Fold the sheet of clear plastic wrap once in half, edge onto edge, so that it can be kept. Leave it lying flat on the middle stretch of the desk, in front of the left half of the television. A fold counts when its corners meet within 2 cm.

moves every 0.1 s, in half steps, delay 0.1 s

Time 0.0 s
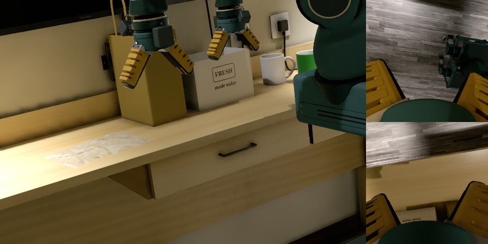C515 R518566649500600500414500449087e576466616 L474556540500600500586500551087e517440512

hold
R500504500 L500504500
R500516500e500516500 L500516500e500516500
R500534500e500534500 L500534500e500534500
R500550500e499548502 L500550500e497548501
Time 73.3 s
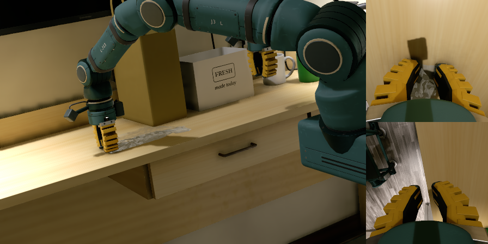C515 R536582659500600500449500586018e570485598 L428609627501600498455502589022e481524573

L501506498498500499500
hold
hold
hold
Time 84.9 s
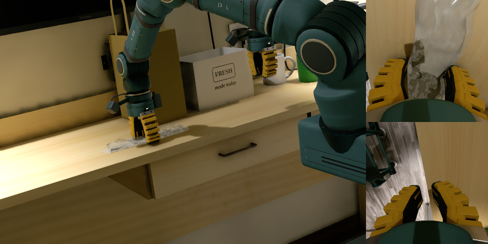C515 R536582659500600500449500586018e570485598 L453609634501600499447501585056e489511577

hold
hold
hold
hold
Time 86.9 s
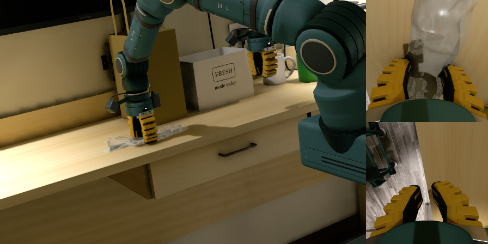C515 R536582659500600500449500586018e570485598 L452609636500600500447499585048e489512578

hold
hold
L489508491
L475508483
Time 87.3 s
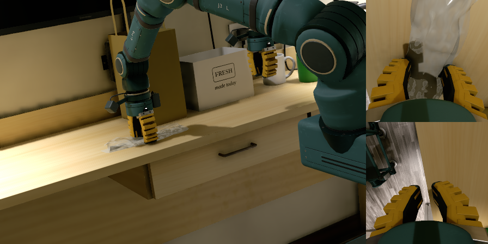C515 R536582659500600500449500586018e570485598 L450609635500600500447500585047e489512577

L462508473
L455508469
L452508467
L449508468
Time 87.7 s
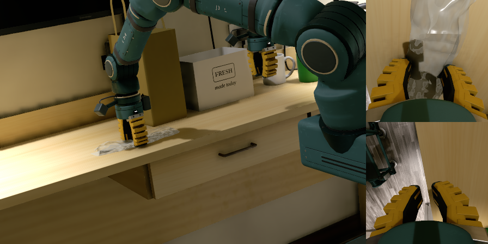C515 R536582659500600500449500586018e570485598 L443609630500600500447500585047e486514574

L449508468
L450508466
L452508467e476522477
L451508469
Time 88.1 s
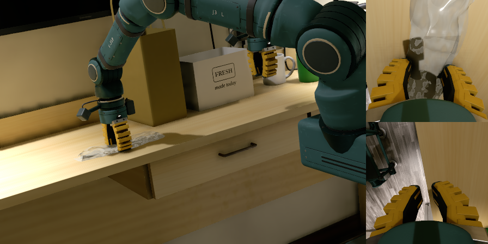C515 R536582659500600500449500586018e570485598 L433609624500600500447500585047e482517570

L458508473
L465508477
L479508485
hold
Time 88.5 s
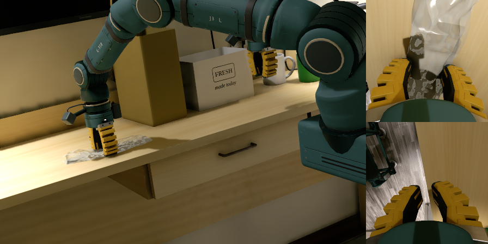C515 R536582659500600500449500586018e570485598 L426609619500600500447500585047e479520567

hold
hold
hold
hold
